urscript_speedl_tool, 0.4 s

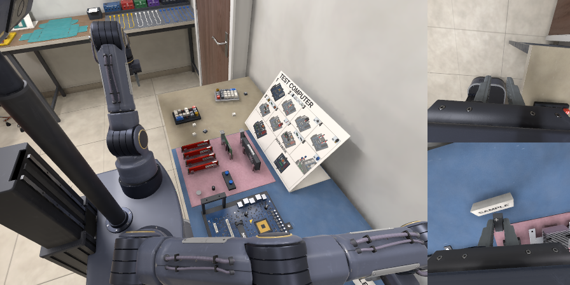R 395 679 137, 0 100 0, 18 0 -98, 18. L -429 637 994, 0 100 0, 95 0 30, 29. Base. Camera 770, -2 74 67, 100 2 0

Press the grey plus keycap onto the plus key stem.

speedl(in_tool([0.000, -0.002, -0.001, -0.01, 0.00, 0.00]), a=5) # right
rq_move(219) # right
speedl(in_tool([0.002, 0.000, 0.002, 0.00, -0.01, 0.00]), a=5) # left
rq_move(189) # left
set_base([-0.002, 0.272, -0.016])
